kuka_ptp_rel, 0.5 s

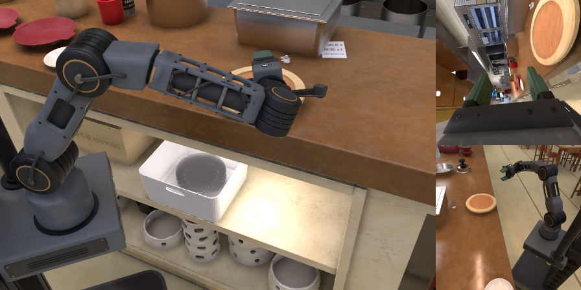R joints 28 28 82 76 99 153, 556 -63 1215, 26 95 -16, 4 -18 -98, 66. Torso joints 505. Camera 243 -810 1705, 20 73 -65, 95 -31 -6

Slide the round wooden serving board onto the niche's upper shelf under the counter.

PTP_REL {A1 -1.97, A2 3.83, A3 -2.50, A4 1.46, A5 -0.57, A6 3.01}
